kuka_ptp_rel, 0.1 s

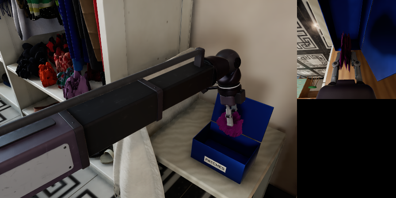R joints -36 169 169 -15 -87 82, 750 444 616, 19 -18 -96, 71 70 1, 19. Torso joints 304. Camera 436 -171 1118, 6 83 -55, 100 -8 -1

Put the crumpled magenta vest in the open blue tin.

GRIP(10.1)
SET_torso({t1 -5.7})
